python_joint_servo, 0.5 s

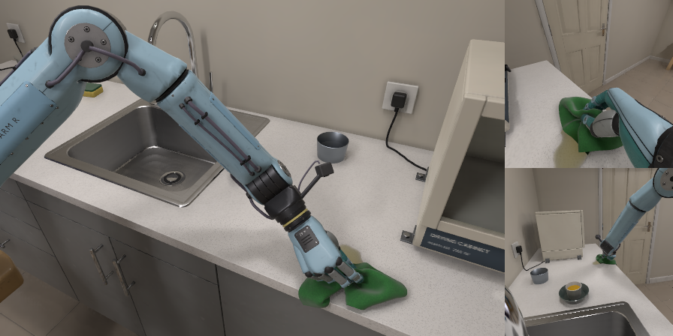R joints 34 48 -19 98 102 -34 2, 593 -683 24, 30 -56 -77, -83 -55 7, 0, tips 21 51 120, 24 64 127, 6 50 122, -10 43 56, -22 42 51. Torso joints 630. Camera 120 -733 600, 71 39 -59, 46 -89 -3
arm.servo_j([0.598, 0.830, -0.334, 1.705, 1.772, -0.601, 0.038])
arm.gripper.move(0.000)
arm.move_thumb(0.021, 0.051, 0.120)
arm.move_index(0.024, 0.064, 0.127)
arm.move_middle(0.006, 0.050, 0.122)
arm.move_ring(-0.010, 0.043, 0.056)
arm.move_little(-0.022, 0.042, 0.051)
torso.move(0.630)

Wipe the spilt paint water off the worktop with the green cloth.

arm.servo_j([0.530, 0.807, -0.315, 1.759, 1.787, -0.653, 0.082])
arm.move_thumb(0.021, 0.080, 0.100)
arm.move_index(0.020, 0.036, 0.115)
arm.move_middle(0.005, 0.039, 0.115)
arm.move_little(-0.021, 0.041, 0.052)
